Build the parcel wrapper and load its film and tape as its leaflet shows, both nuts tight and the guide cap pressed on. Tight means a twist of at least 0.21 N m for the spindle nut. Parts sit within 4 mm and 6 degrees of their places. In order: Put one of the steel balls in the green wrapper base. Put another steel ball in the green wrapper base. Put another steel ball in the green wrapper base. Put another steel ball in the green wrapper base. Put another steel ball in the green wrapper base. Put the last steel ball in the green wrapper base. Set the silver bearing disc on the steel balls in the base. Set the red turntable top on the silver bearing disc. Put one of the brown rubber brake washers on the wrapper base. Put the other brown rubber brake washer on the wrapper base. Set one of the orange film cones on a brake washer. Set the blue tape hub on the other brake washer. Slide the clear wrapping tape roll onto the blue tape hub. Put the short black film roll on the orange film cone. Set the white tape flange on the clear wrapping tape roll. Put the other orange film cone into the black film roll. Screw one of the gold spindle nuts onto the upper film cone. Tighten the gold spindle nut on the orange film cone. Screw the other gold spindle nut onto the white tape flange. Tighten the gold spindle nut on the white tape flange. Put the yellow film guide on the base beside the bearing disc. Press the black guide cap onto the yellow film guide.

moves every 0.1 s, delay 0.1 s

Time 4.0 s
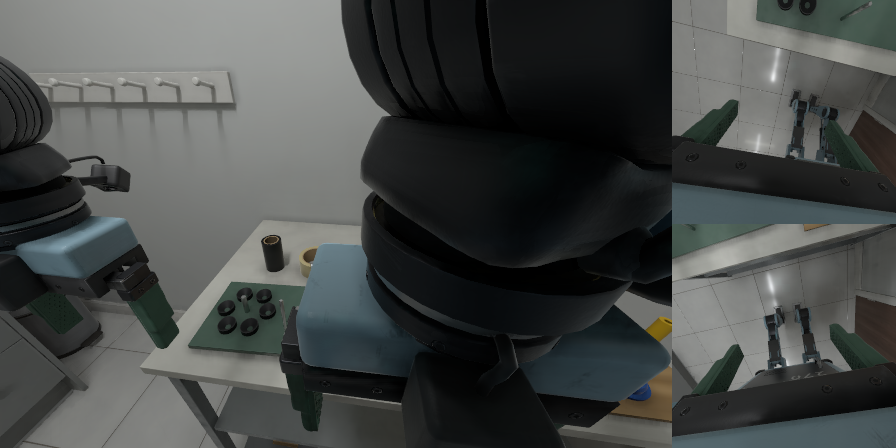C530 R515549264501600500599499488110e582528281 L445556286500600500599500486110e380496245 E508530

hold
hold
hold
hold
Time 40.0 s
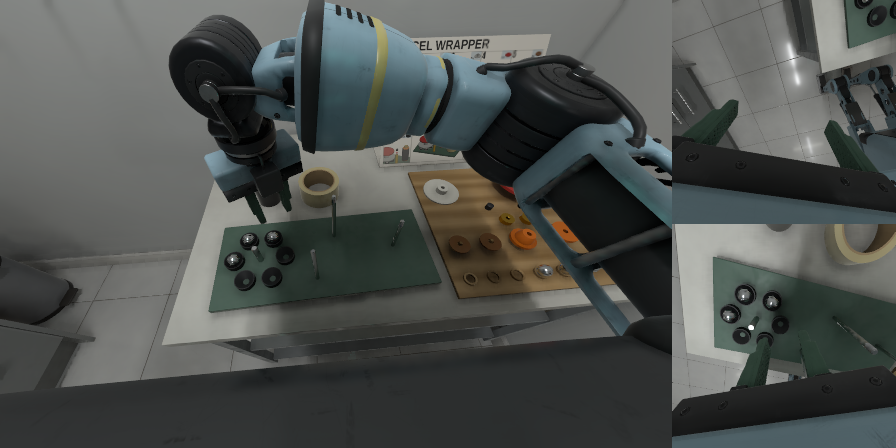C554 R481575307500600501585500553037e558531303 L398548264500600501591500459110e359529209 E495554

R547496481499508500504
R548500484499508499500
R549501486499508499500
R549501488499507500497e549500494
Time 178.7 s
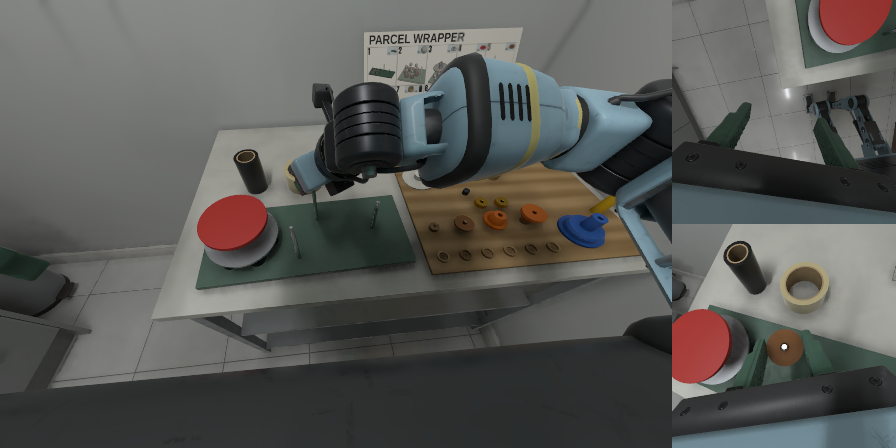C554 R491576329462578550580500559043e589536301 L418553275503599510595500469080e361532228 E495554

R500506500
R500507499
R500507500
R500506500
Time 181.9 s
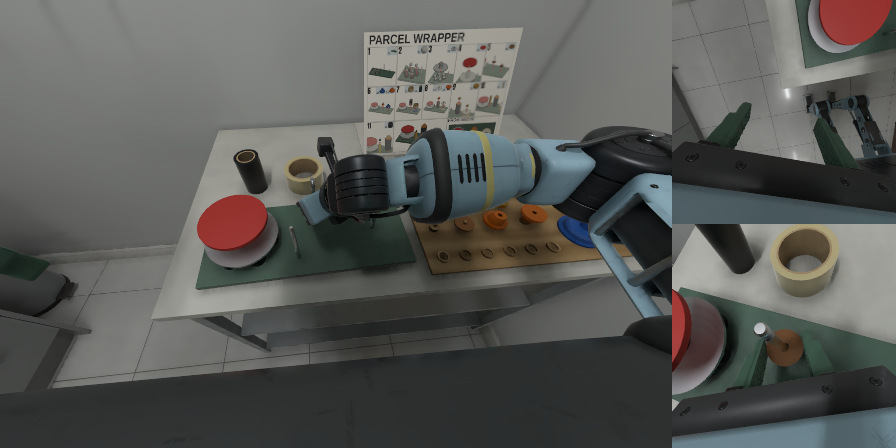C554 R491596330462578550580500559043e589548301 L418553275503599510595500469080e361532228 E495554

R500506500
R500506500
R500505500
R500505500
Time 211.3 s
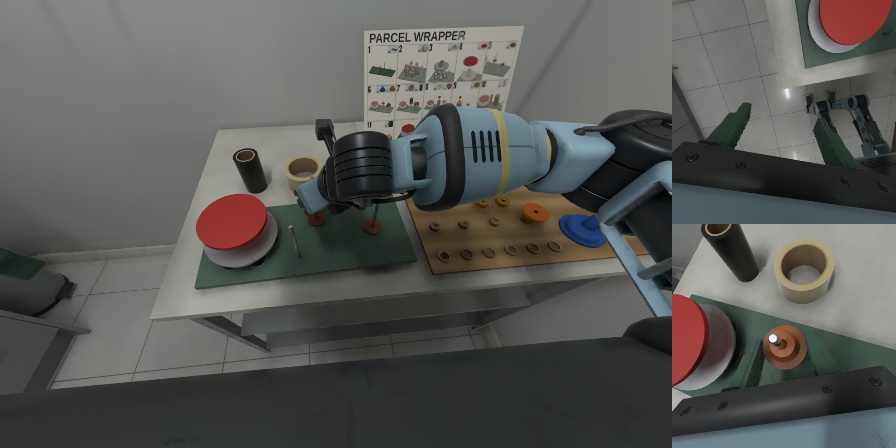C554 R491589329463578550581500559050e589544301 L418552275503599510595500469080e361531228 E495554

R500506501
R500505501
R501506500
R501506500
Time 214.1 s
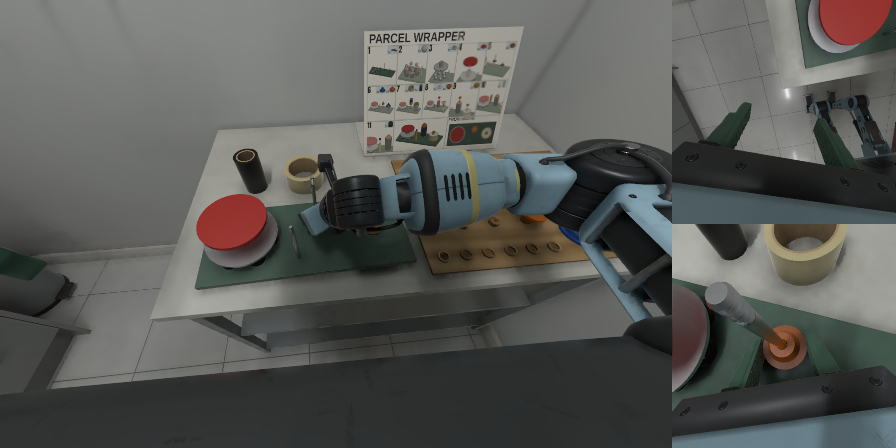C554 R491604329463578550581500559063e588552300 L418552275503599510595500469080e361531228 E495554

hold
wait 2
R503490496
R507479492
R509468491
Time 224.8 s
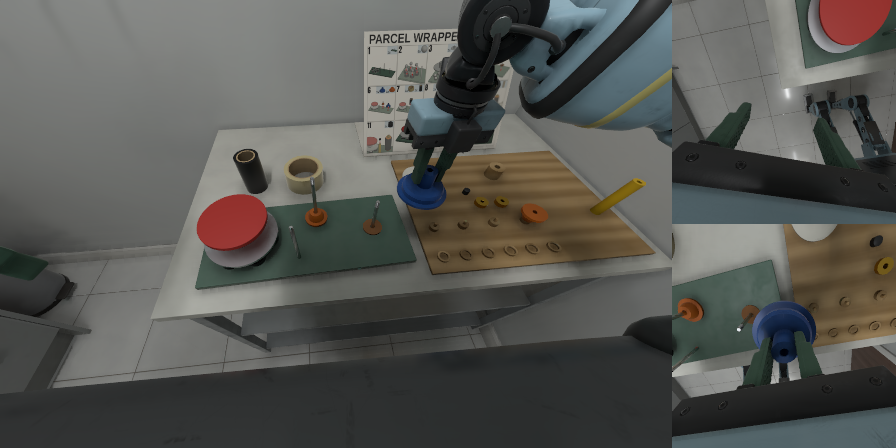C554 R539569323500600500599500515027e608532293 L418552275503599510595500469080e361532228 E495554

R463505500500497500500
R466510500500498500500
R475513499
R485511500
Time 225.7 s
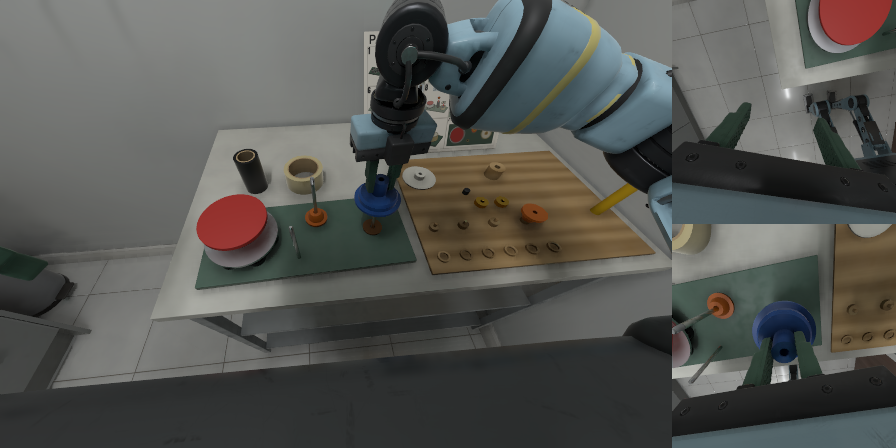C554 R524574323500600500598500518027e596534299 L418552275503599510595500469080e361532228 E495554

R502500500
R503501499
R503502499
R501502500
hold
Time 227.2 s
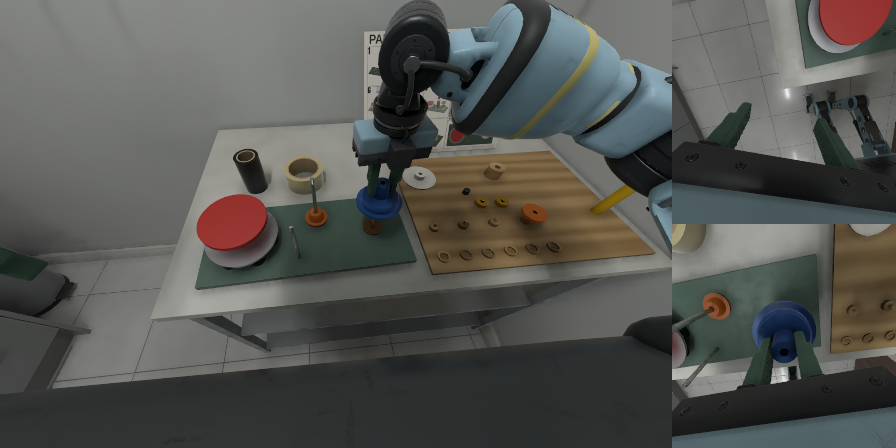C554 R525576322500600500598500518027e597535299 L418552275503599510595500469080e361532228 E495554

hold
R500503500
R500503500
R500503500
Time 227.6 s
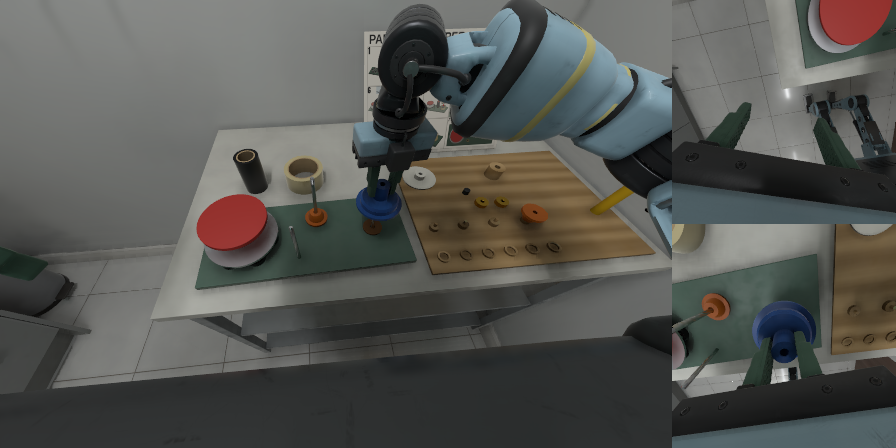C554 R525578322500600500598500518027e597535299 L418552275503599510595500469080e361532228 E495554

R500503499
R500504499
hold
hold
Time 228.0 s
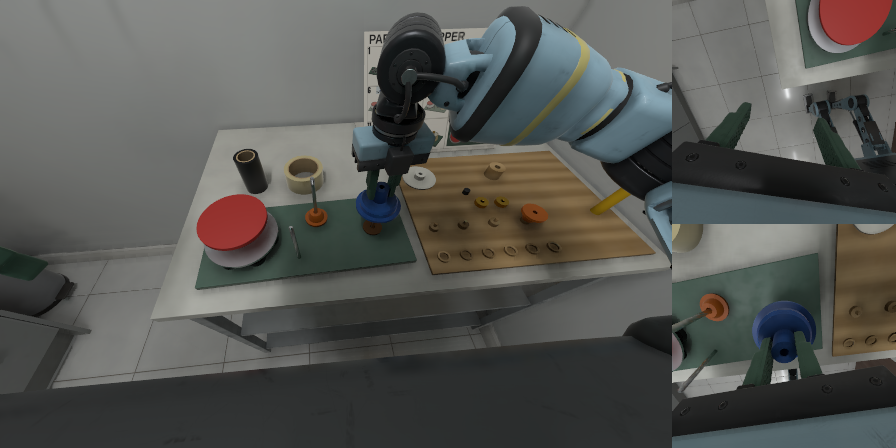C554 R524579322500600500598500518027e597536299 L418552275503599510595500469080e361532228 E495554

hold
R500501500
R500503500
R500505500
R500506499
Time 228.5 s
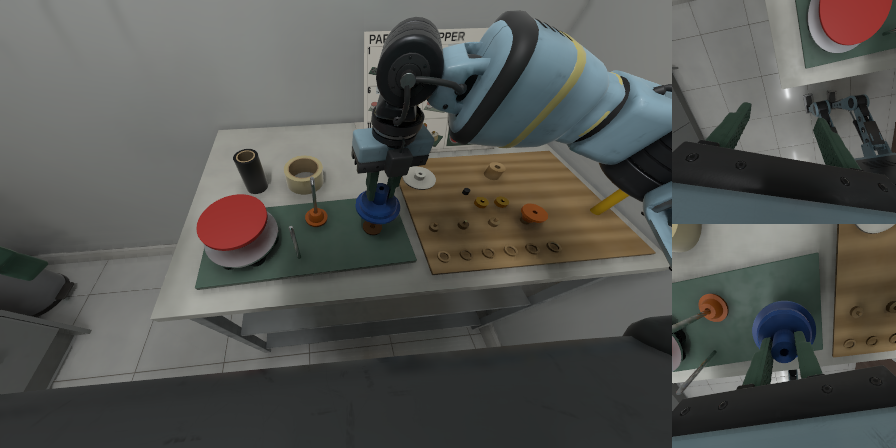C554 R524580322500600500598500518027e597537299 L418552275503599510595500469080e361532228 E495554

R500506499
R501505499
R501505499
R500506499
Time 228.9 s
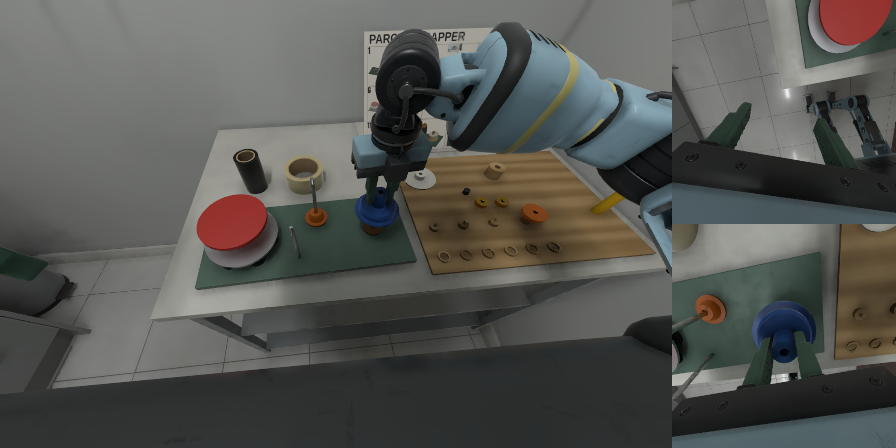C554 R525583322500600500598500518027e597538298 L418552275503599510595500469080e361532228 E495554

R500506499
R501506500
R501506500
R501505500
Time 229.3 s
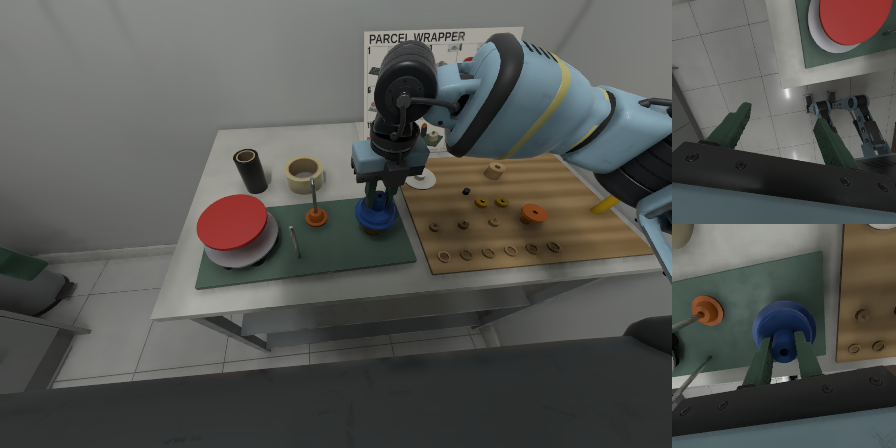C554 R524585322500600500598500518027e597540298 L418552275503599510595500469080e361532228 E495554

R501505500
R501506500
R501506499
R501505499
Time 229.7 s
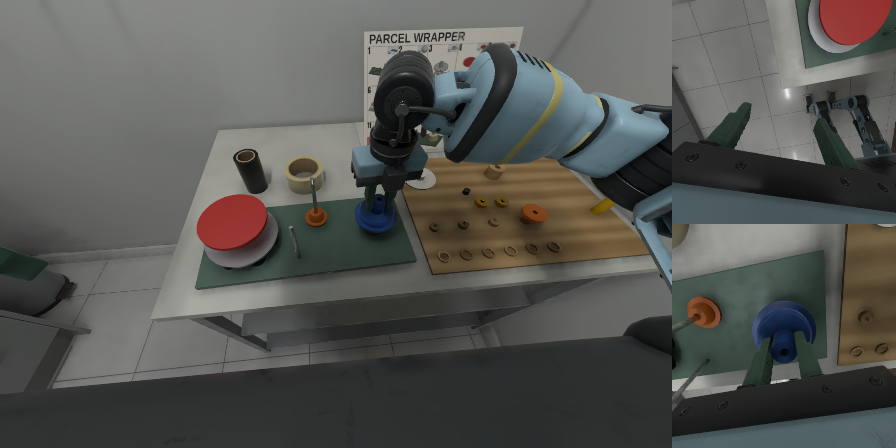C554 R525588322500600500598500518027e598541298 L418552275503599510595500469080e361532228 E495554

R501505500
R501506500
R501506499
R501506499
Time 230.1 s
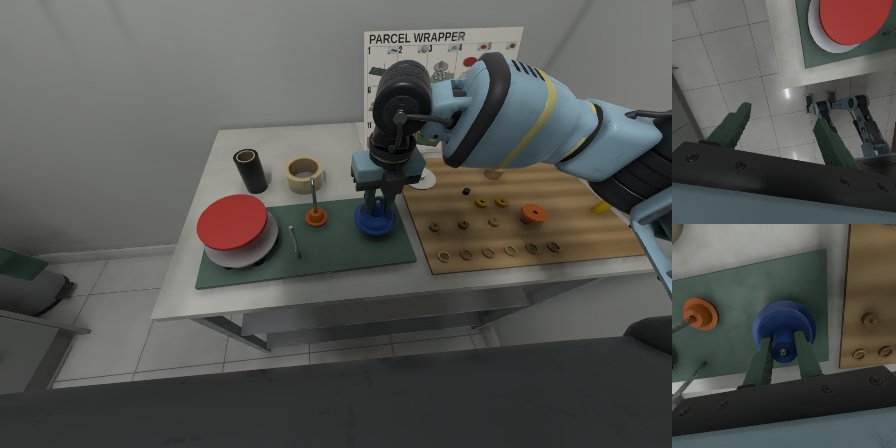C554 R525590322500600500598500518027e598542298 L418552275503599510595500469080e361532228 E495554

R501505499
R501505499
R501506499
R501506499
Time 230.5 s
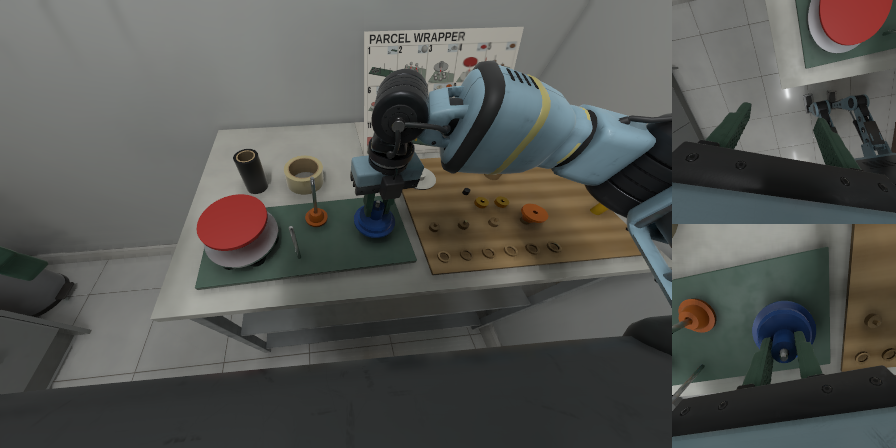C554 R525593322500600500598500518027e598543298 L418552275503599510595500469080e361532228 E495554

R501506499
R501506499
R501506499
R501506499
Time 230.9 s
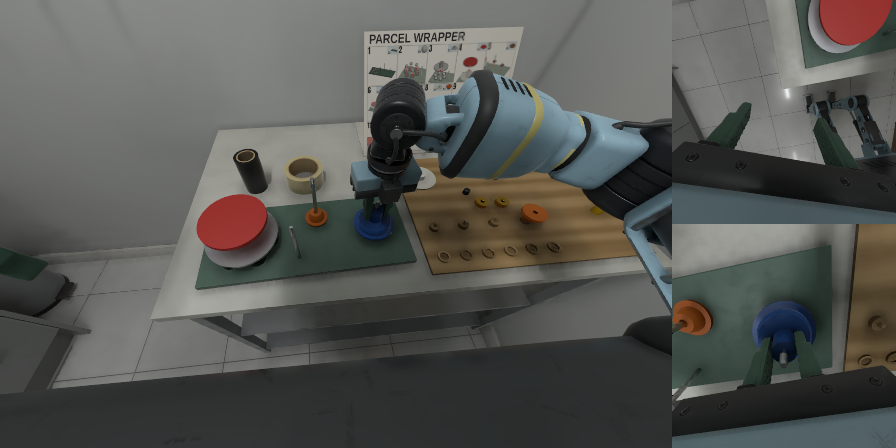C554 R525595322500600500598500518027e598545298 L418552275503599510595500469080e361532228 E495554

R501505499e500499500
R501504499
R501503499
R501503499
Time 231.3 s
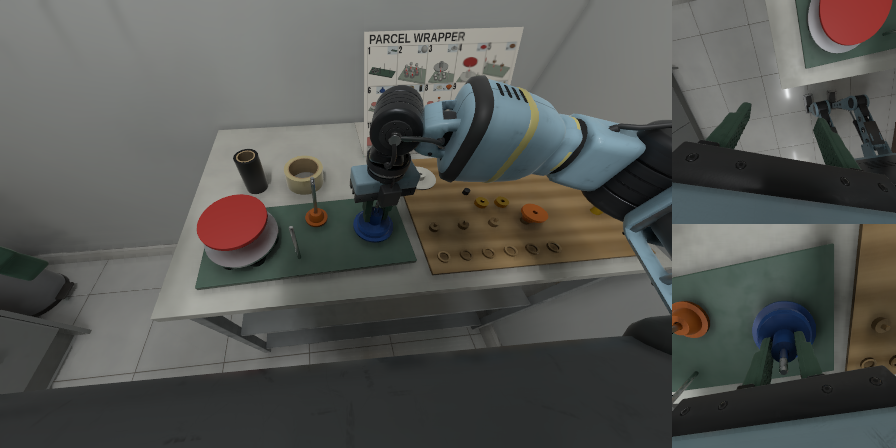C554 R525597322500600500598500518027e598545298 L418552275503599510595500469080e361532228 E495554

R501503500
R501503500
hold
R501503500
R501504500
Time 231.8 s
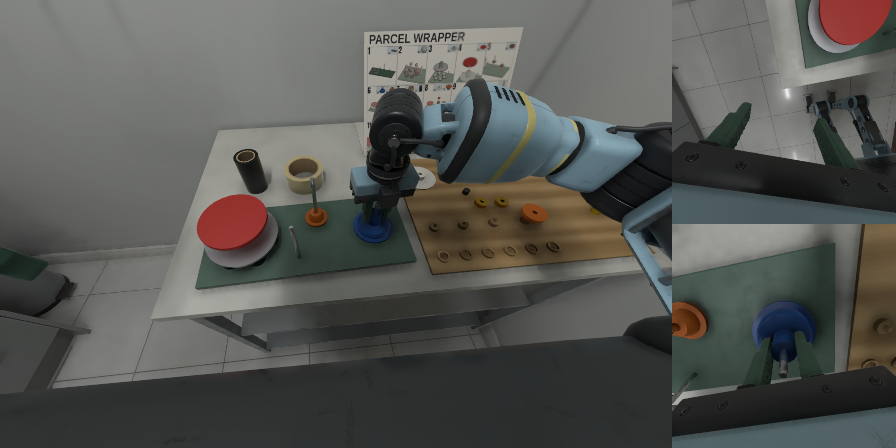C554 R525598323500600500598500518027e598545298 L418552275503599510595500469080e361532228 E495554

R500500500500500500500
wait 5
R501500500500500500519
hold
hold
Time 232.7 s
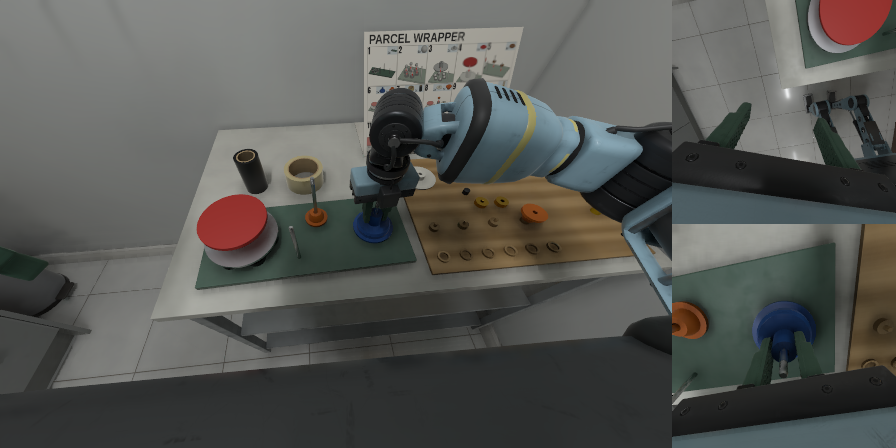C554 R525598322500600500598500518036e598545298 L418552275503599510595500469080e361532228 E495554

hold
hold
hold
R500493500 L506501508500500500505
R500486500 L513501517
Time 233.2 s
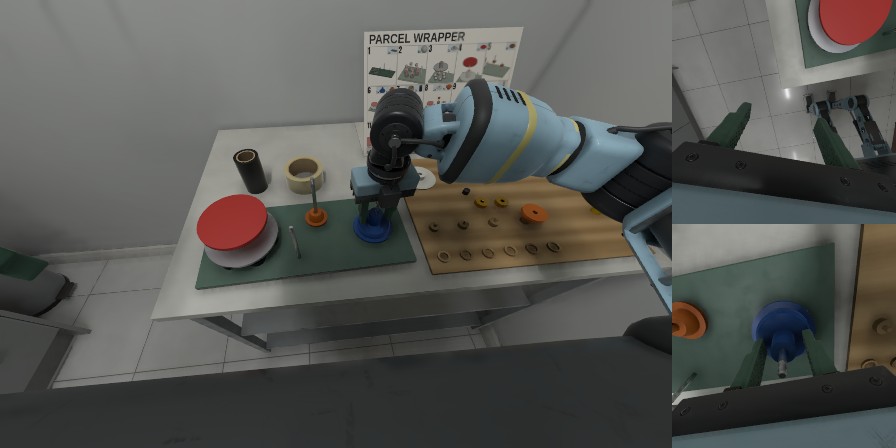C554 R525598322500600500598500518046e598545298 L418552275503599510595500470081e361531230 E495554

R500479500 L519502525
R500475500 L523503530501499500504
R500472500 L525503532
R501472501 L525503532501500499504
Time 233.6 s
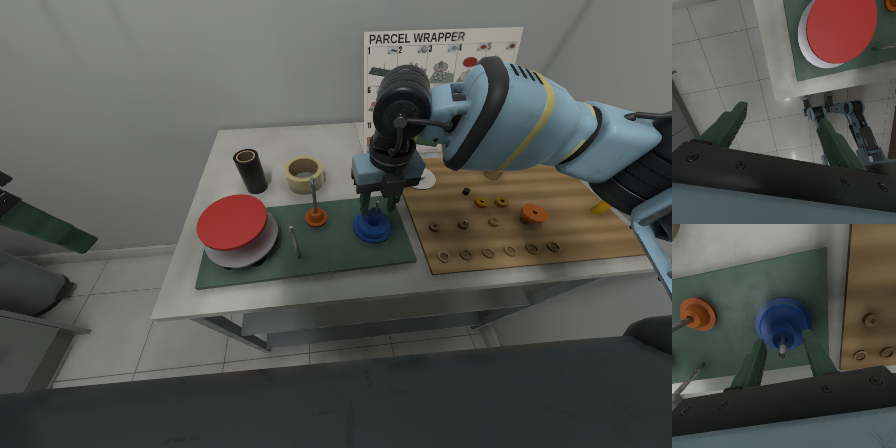C554 R525588322500600500598500518046e598540298 L427553287503599511595501470089e367530245 E495554

R503474503 L524503532e518496532
R506477507 L523502532501500500503e518493529
R511481512 L523500532501499500500e519489526
R516487515500501499500 L524501532501499500504e520489525
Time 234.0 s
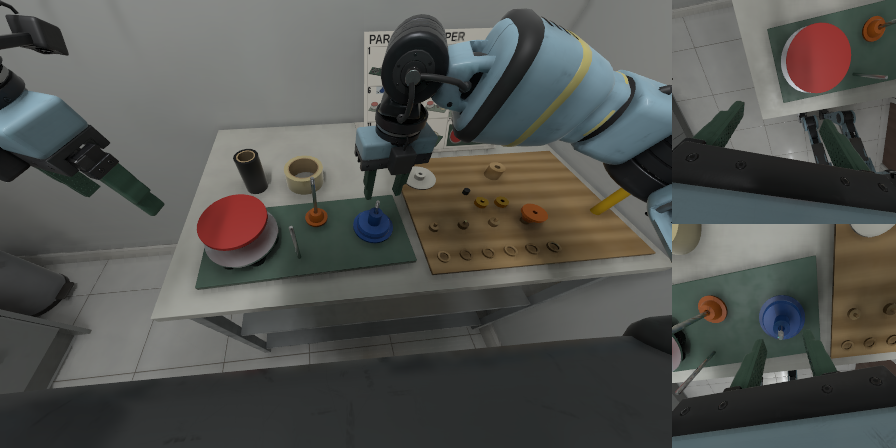C554 R527577325500600500598500518046e599535298 L437555301503599511595500470096e375528259 E495554

R519495517 L524502531e521493525
R520497519500501500500 L524502531502500499503
R520503519 L523505531
R519502520500501500500 L522504532501500500504
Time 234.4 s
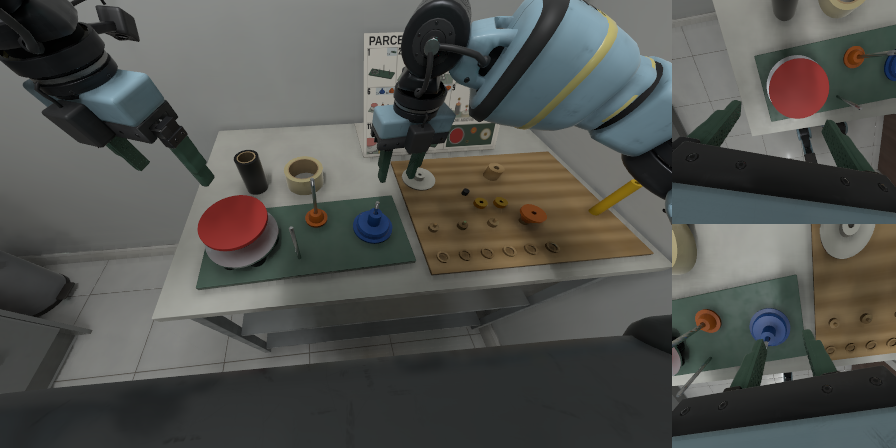C554 R535575332500600499599500517046e602535297 L447556314504599512596500471103e385526270 E495554

R519502520 L523502533501499500500
R520502519500501500500 L524503533501499500503
R520502518500502500500 L523505532
R520502518 L522507531501500499500
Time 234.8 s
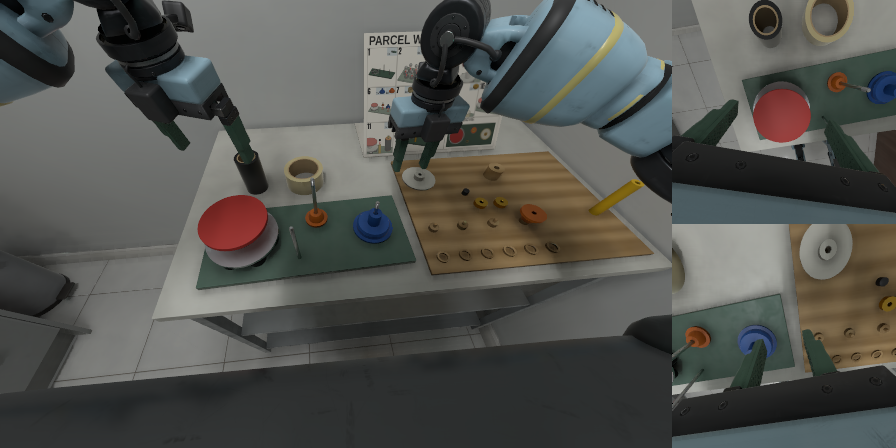C554 R543576341500600499599500515046e604535295 L457558328503599513596500472110e397526280 E495554

R520503518 L522510531
R519505518501501499500 L522514530502499500500
R517508519501502499500 L520517530
R515510520500502500500 L519519529
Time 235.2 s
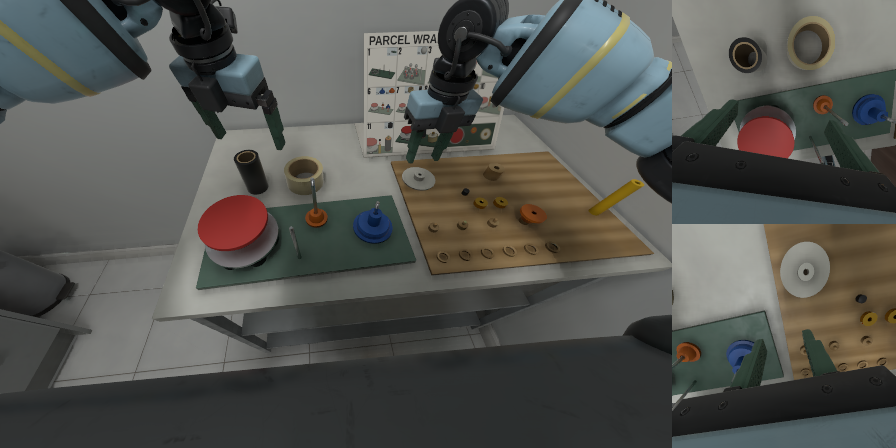C554 R552578349501600500599499514046e605536295 L467563342504599514596500473110e410528287 E495554

R513513520 L519520529
R511515520500502500500 L519521529501499499500
R509516520 L518521528
R508517519501502500500 L517522527
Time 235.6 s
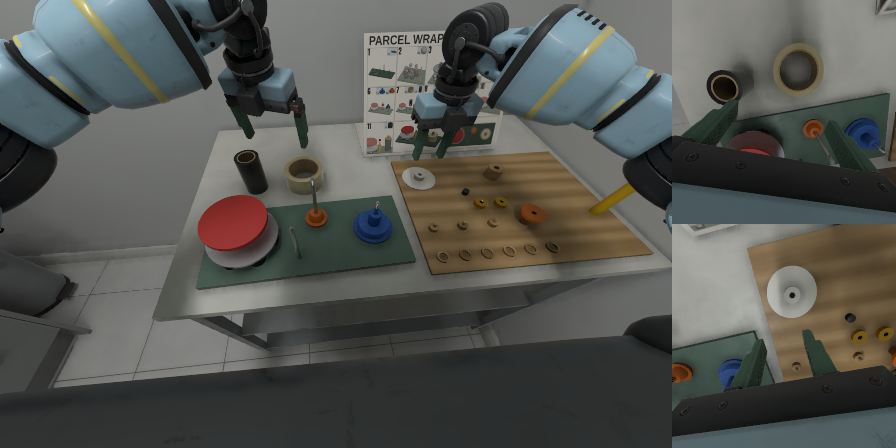C554 R557584357501600499599500511046e602539297 L475571354504599514596500474110e423532291 E495554

R508520517 L515526523502500500500
R508523513501502500500 L512531518
R505524508 L508537512
R502525505 L504537507
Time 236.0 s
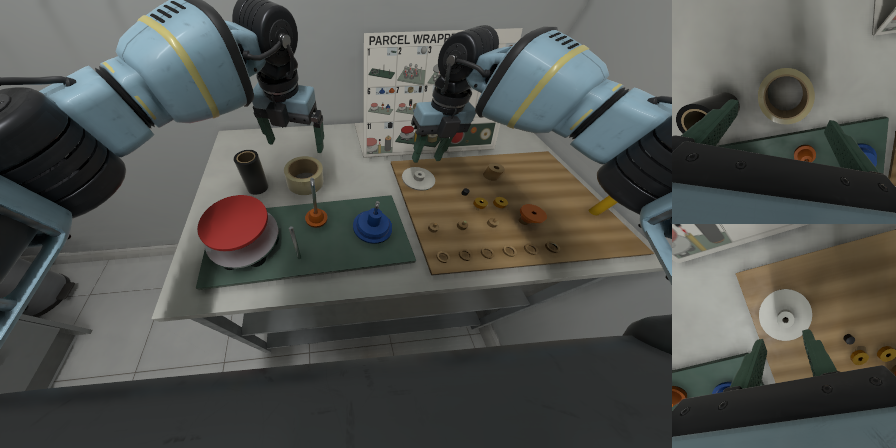C554 R560593364500600500600500508046e599543298 L481583363504599516596500474110e434538293 E495554

R501520503 L502530503
R500514500 L501520501
R500506500500500500500 L500509500
L500503500
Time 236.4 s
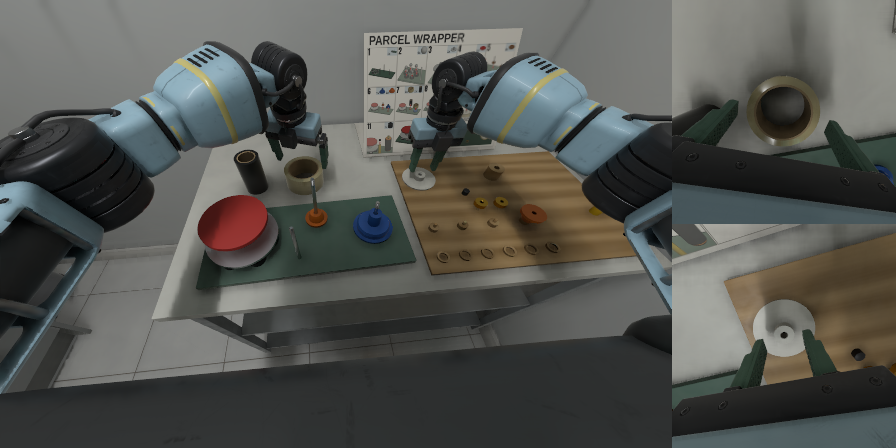C554 R561601365500600500600500508046e599546298 L482595365504599516596500474110e435543293 E495554

hold
hold
hold
L501502500
L501504501
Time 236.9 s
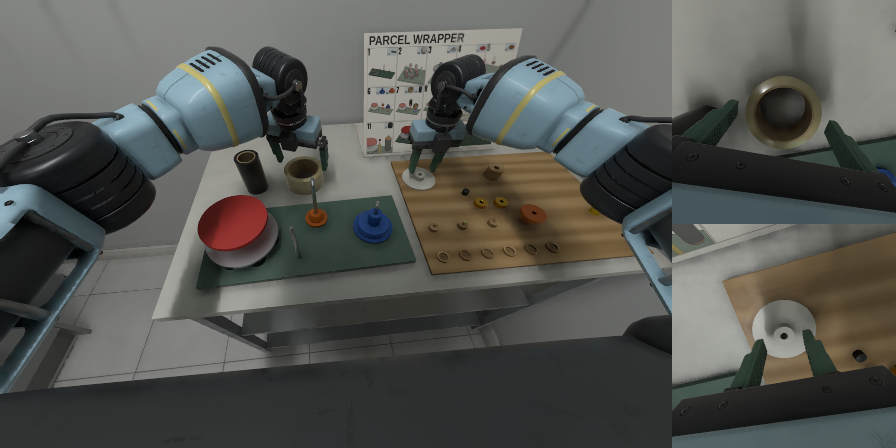C554 R561601365500600500600500508046e599546298 L482595365504599516596500474110e435543294 E495554

L501506501
L500506500
L500506500
L500506500
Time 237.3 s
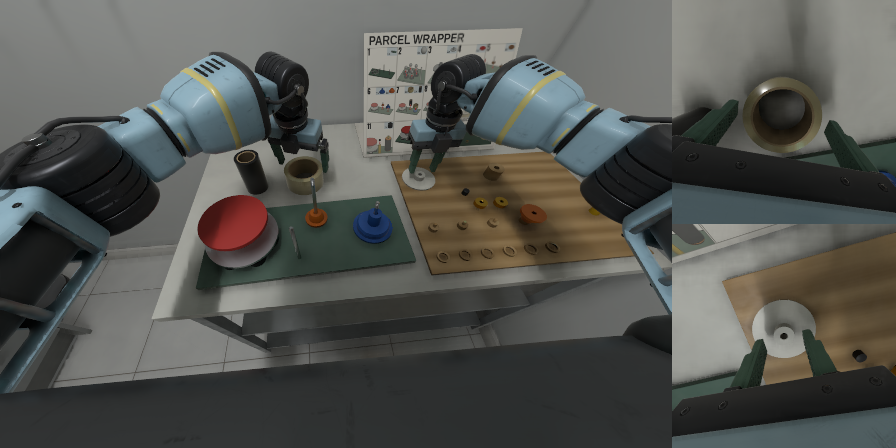C554 R561601365500600500600500508046e599546298 L482598365504599516596500474110e435544294 E495554

L501506500
L501506500
L500506500
L500506500
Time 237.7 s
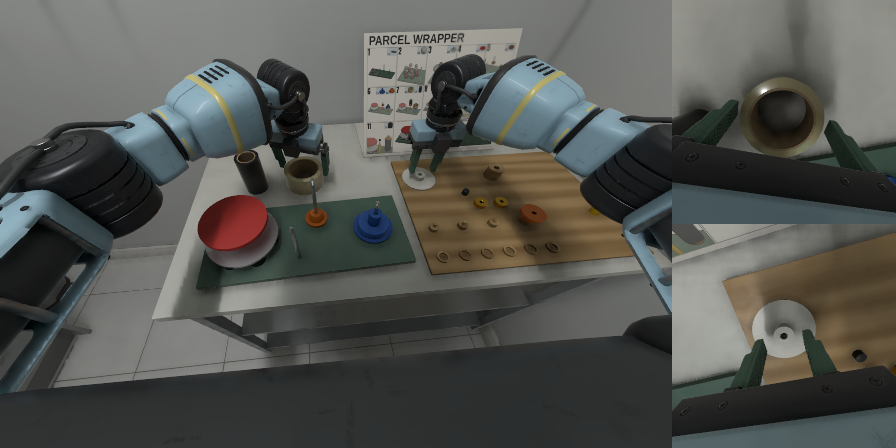C554 R561601365500600500600500508046e599546298 L483600365504599516596500474110e436545293 E495554

L500506501
L500506501
L499506501
L499506500
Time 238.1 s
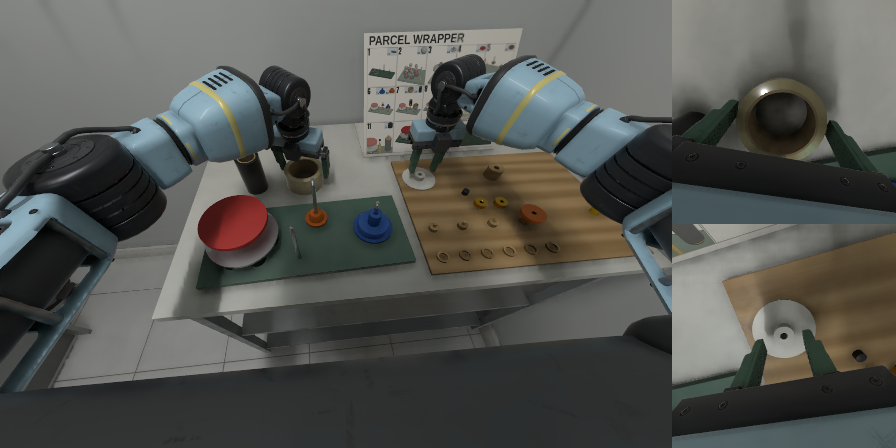C554 R561601365500600500600500508046e599546298 L482603365504599516596500474110e436547293 E495554

L500506500
L501506500
L501506500
L500504500
